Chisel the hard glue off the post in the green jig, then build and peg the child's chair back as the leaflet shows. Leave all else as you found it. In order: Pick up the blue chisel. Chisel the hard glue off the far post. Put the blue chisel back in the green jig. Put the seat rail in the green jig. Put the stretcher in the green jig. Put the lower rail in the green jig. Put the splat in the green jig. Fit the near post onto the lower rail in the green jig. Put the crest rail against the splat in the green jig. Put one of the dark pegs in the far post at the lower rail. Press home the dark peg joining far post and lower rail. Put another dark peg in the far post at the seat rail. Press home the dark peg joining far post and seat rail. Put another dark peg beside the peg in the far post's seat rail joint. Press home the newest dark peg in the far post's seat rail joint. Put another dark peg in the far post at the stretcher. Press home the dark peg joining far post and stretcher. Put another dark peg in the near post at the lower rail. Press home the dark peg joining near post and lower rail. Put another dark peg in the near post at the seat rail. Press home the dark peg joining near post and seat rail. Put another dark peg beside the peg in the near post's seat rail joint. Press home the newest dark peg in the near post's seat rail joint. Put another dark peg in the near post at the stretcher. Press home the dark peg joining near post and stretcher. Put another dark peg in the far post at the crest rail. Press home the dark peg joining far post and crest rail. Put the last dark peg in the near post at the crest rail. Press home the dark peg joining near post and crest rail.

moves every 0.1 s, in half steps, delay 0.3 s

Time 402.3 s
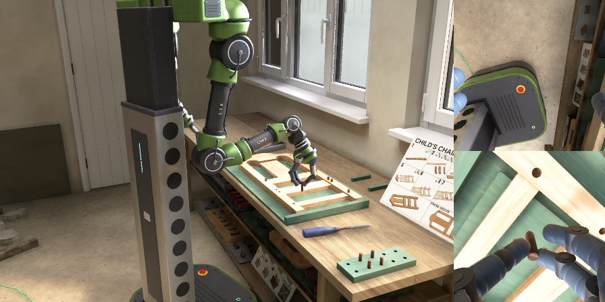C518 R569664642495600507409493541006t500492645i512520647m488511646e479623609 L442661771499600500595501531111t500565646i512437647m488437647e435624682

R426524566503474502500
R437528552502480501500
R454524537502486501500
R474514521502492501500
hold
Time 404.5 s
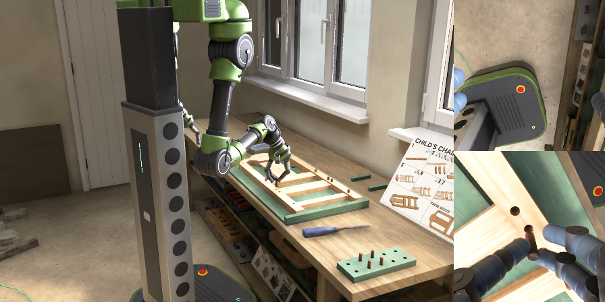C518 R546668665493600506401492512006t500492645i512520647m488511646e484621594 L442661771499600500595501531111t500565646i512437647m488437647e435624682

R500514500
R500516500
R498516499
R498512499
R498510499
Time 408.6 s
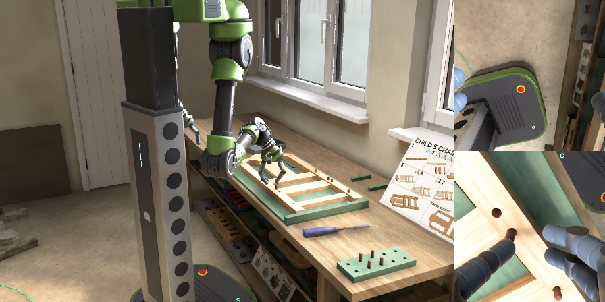C518 R540671667500600500401500513024t500479646i512520647m488520647e489621590 L442661771499600500595501531111t500565646i512437647m488437647e435624682

R500502500
R502504501
R502506501
R500506500
R501508498
R499510497
R499512497
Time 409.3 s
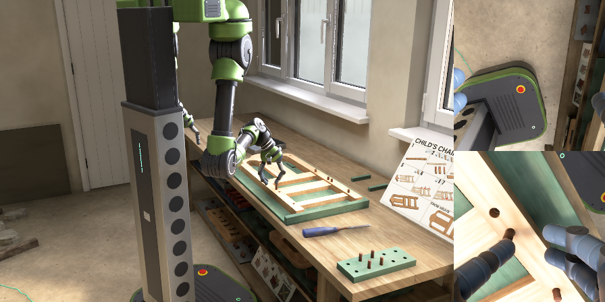C518 R540672667500600500401500513024t500479646i512520647m488520647e489621590 L442661771499600500595501531111t500565646i512437647m488437647e435624682

R498514499
R500518500
R501520498t500498501
R499520497499500502500
R499520497t500496502
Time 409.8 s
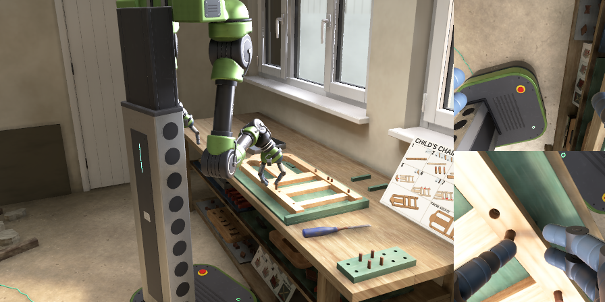C518 R540673667500600500401500513023t500480645i512520647m488520647e489621590 L442661771499600500595501531111t500565646i512437647m488437647e435624682

R498518499
R500520500t500495503
hold
Rt500494503
Rt500493503
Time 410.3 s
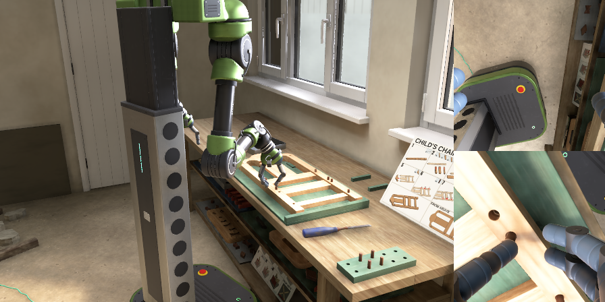C518 R541674667501600500401501513022t500481644i512520647m488520647e489621590 L442661771499600500595501531111t500565646i512437647m488437647e435624682

Rt500492504
Rt500491504
hold
Rt500490504
hold
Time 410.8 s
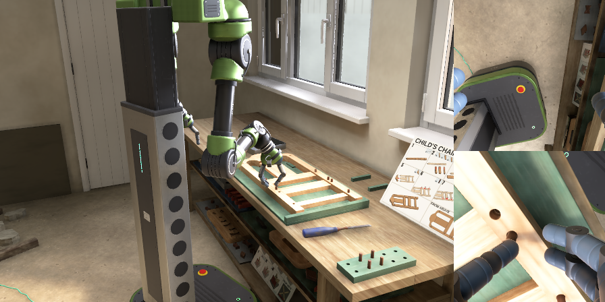C518 R541674667502600500401502513021t500482644i512520647m488520647e490621590 L442661771499600500595501531111t500565646i512437647m488437647e435624682

R497514498t500490504
R498496499
R505480492499502504500t500490503
R526466479501508503500t500491502
R545460460502516501500t500500499
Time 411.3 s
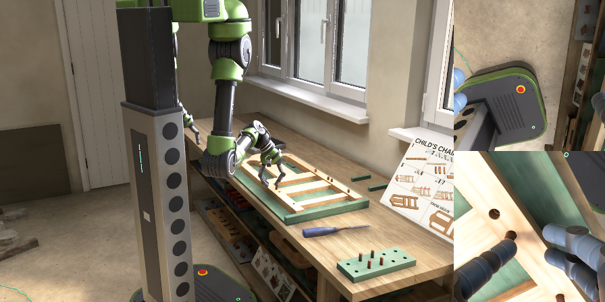C518 R541674667502600500401502513023t500480645i512520647m488520647e490621590 L441661771499600500595501531111t500565646i512437647m488437647e435624682

R563468441502526501500t500506498
R575478425502532501500t500507498
R583488413503536499500t500505498
R585494407503536499500
R581500405503538499500
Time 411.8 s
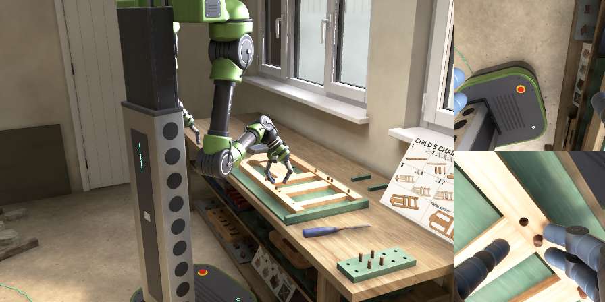C518 R547668662500600500402500521029t500474647i512520647m488520647e485621592 L442661771499600500595501531111t500565646i512437647m488437647e435624682

R578502403501538498500
R574502398501538498500
R572502394501538498500
R571500391501538498500
R571500388500540500500
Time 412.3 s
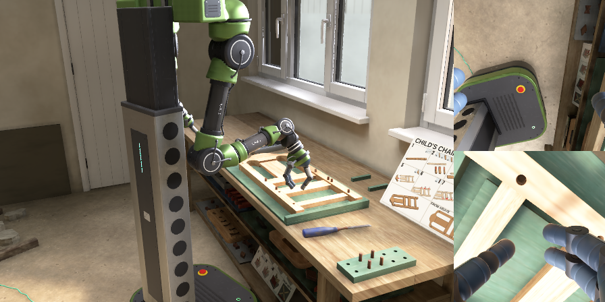C518 R566667641499600503412498548024t500479645i512520647m488520647e477622604 L442661771499600500595501531111t500565646i512437647m488437647e435624682

R566498388500540500500
R560498386500540500500
R552500384500540500500
R547502380500540500500
R543500380500540500500
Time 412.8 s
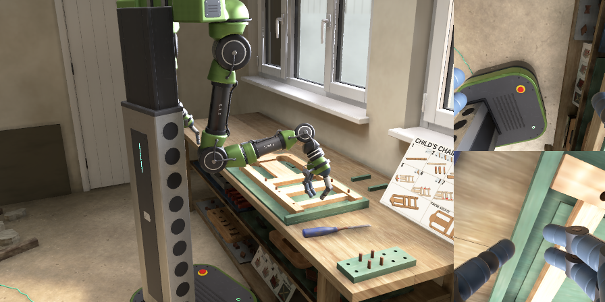C518 R580667619500600505429496571024t500479645i512520647m488520647e482625617 L442661771499600500595501531111t500565646i512437647m488437647e435624682

R537498381501540498500
R534496379501540498500
R529496378500540500500
R521496380500540500500
R516496381500540500500
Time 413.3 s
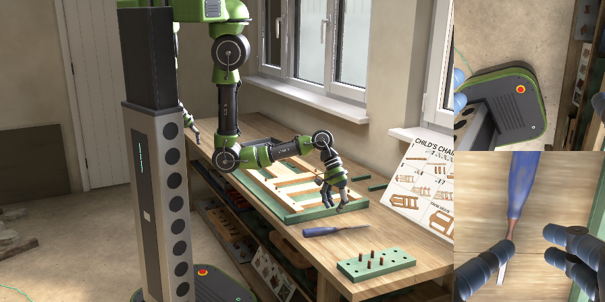C518 R589667596501600507450495586024t500479645i512520647m488520647e496627621 L442661771499600500595501531111t500565646i512437647m488437647e435624682

R511498381500538500500
R510498375500538500500
R508504371502538501500
R504510373502536501500
R501524386500532500500
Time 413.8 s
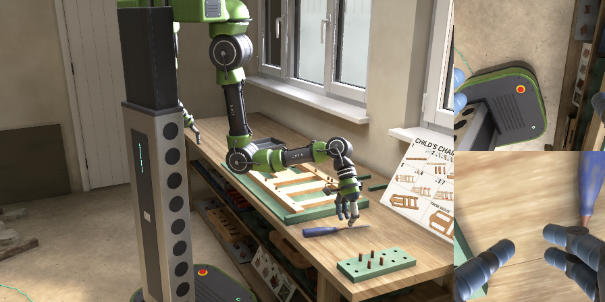C518 R594667568504600508479493598024t500479645i512520647m488520647e510626617 L442661771499600500595501531111t500565646i512437647m488437647e435624682

R497532405500528500500
R495534427500522500500
R495528449500516500500
R497516472
hold
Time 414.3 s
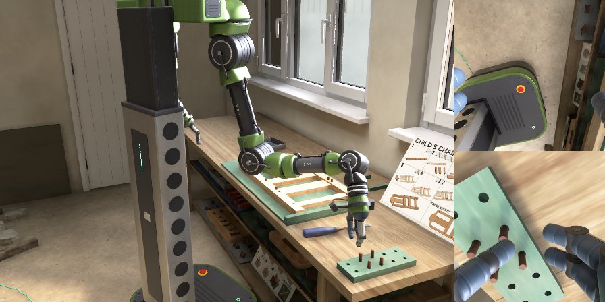C518 R595671546505600508502491600024t500479645i512520647m488520647e521624607 L442661771499600500595501531111t500565646i512437647m488437647e435624682

R498500496498502499500
hold
R497498501
hold
R499502502
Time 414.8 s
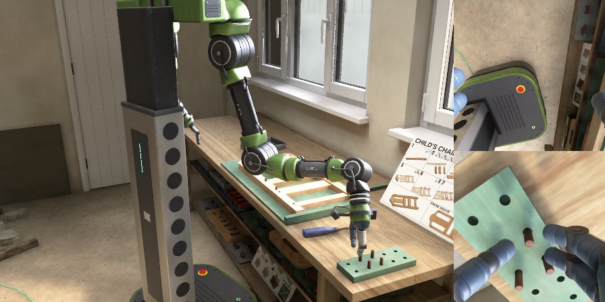C518 R595674539505600508509491599024t500479645i512520647m488520647e524623603 L442661771499600500595501531111t500565646i512437647m488437647e435624682

R500506500
R501514498
R501518496
R501522496
R501522498
R503520499
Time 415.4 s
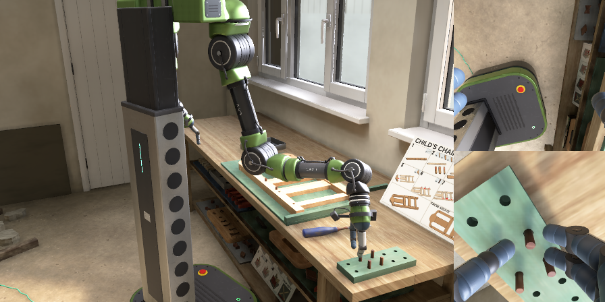C518 R595676539506600508509492599024t500479645i512520647m488520647e524623603 L442661771499600500595501531111t500565646i512437647m488437647e435624682

R502516501
R500510500
hold
hold
hold
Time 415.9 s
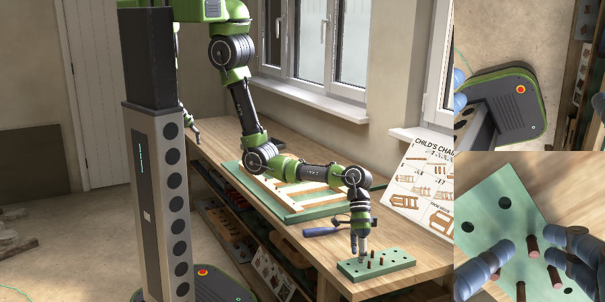C518 R596680539505600508509492599024t500479645i512520647m488520647e525622603 L442661771499600500595501531111t500565646i512437647m488437647e435624682

hold
hold
R496498502
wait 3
Rt500504500m500496500
Rt500503501
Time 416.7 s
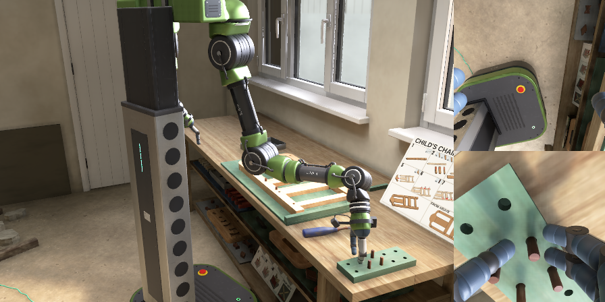C518 R595681539506600508509492599024t500479645i512520647m488520647e524622603 L442661771499600500595501531111t500565646i512437647m488437647e435624682

Rt500503501m500496500
Rt500503501m500495499
Rt500504500m500495499
Rt500505500m500495499
Rt500505500m500495499
Rt500505499m500496499
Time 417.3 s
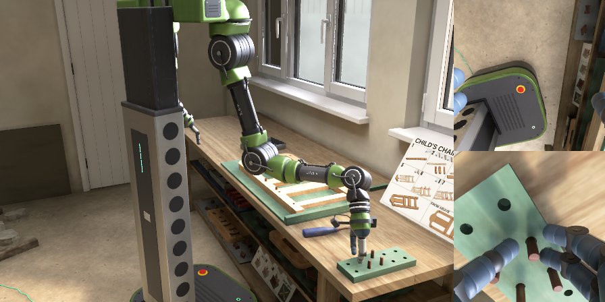C518 R595681539506600508509492599017t500483646i512520647m488515646e524623603 L442661771499600500595501531111t500565646i512437647m488437647e435624682

Rt500504499m500496499
Rt500504499m500496499
Rt500506499
Rm500496499
Rt500506498
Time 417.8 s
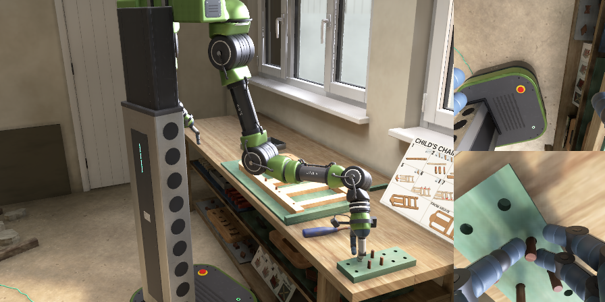C518 R595681539506600508509492599009t500489646i512520647m488510646e524623603 L442661771499600500595501531111t500565646i512437647m488437647e435624682

Rt500506498m500495499
R498496499t500506497m500494498
R498494499
R498488499
R499482502
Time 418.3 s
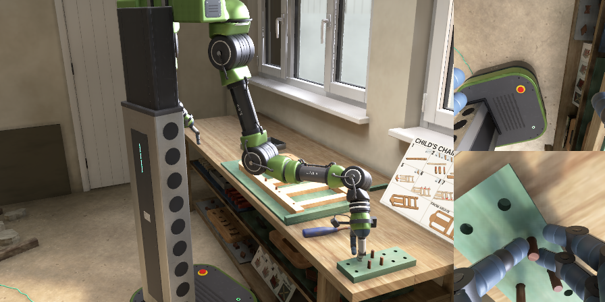C518 R595681539506600508509492599007t500492646i512520647m488511647e524623603 L442661771499600500595501531111t500565646i512437647m488437647e435624682

R499474502
R497472501
R498470499
R498468499
R500464507500498500500
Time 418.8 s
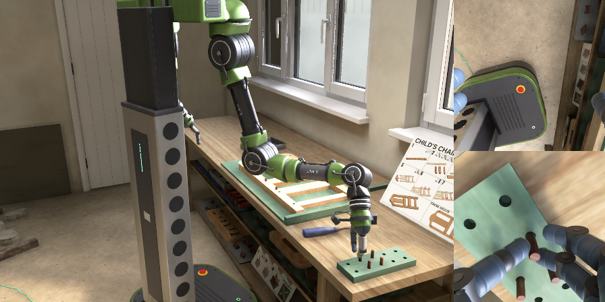C518 R595678539506600508509492599006t500492645i512520647m488511647e524622603 L442661771499600500595501531111t500565646i512437647m488437647e435624682

R497464522500494500500
R495460544499488502500
R492456567497480501500
R491458587498472499500
R489470608500466500500
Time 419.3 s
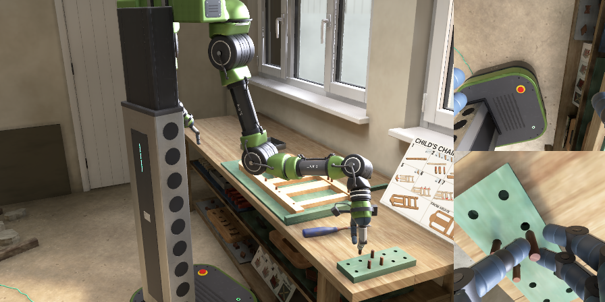C518 R595671541505600508507492599006t500492645i512520647m488511647e524623604 L442661771499600500595501531111t500565646i512437647m488437647e435624682

R488484621500462500500
R488492628500458500500
R488496631500456500500
R489496629503456499500
R487496625503456499500
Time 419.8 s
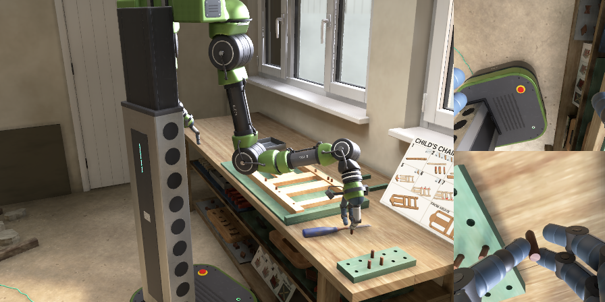C518 R594665561504600507485494599006t500492645i512520647m488511647e516625612 L442661771499600500595501531111t500565646i512437647m488437647e435624682

R484498623503458499500
R482498622502458501500
R479498620502456501500
R477496619503456499500
R473498618503456499500
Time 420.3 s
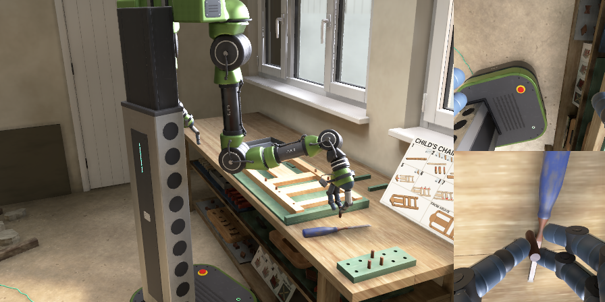C518 R591664588501600508455494589006t500492645i512520647m488511647e502627620 L442661771499600500595501531111t500565646i512437647m488437647e435624682

R471500617503456499500
R471500615502456501500
R471500610503458499500
R465500604503458499500
R461498599503458499500
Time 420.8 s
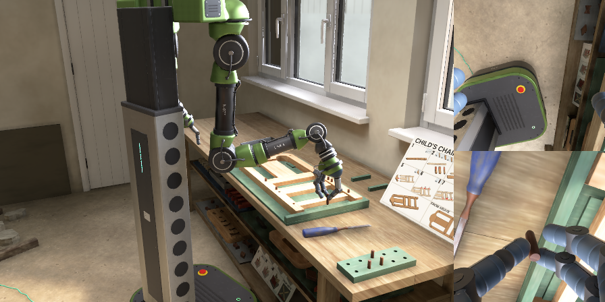C518 R586664613498600508429493570006t500492645i512520647m488511647e491626620 L442661771499600500595501531111t500565646i512437647m488437647e435624682

R458498594502456501500
R455496590502456501500
R452498588502456501500
R449498586503456499500
R444500583503456499500
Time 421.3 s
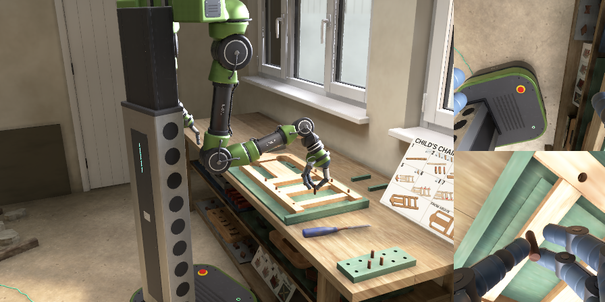C518 R579664635496600507411493545006t500492645i512520647m488511647e485625615 L442661771499600500595501531111t500565646i512437647m488437647e435624682

R437502574502458501500
R428502563502458501500
R422508550502460501500
R418520537502464501500
R424528525502470501500
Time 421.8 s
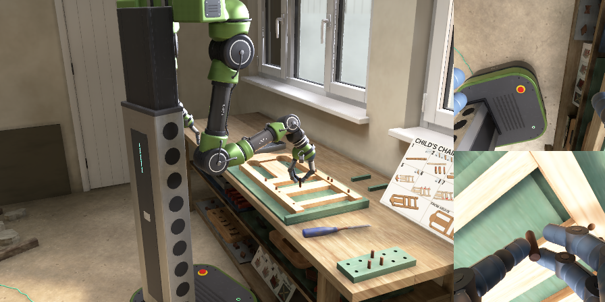C518 R567664652494600505401493515006t500492645i512520647m488511647e482624608 L442661771499600500595501531111t500565646i512437647m488437647e435624682

R434532514502478501500
R452526504502486501500
R473516501
hold
hold
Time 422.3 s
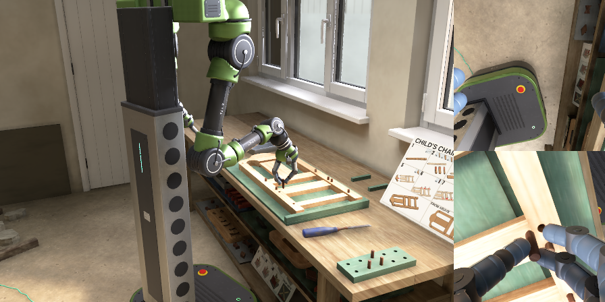C518 R552668659493600504401493492006t500492645i512520647m488511647e477620596 L442661771499600500595501531111t500565646i512437647m488437647e435624682

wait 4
R501500498
hold
hold
hold
R497502501
R497502501502500501500
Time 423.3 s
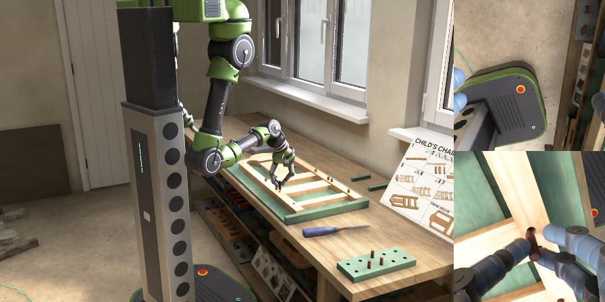C518 R549670659492600504401492490006t500492645i512520647m488511647e476619594 L442661771499600500595501531111t500565646i512437647m488437647e435624682

R496504499
R496504499503500502500
R496504499503500502500
R497504498504500505500
hold
R498502499
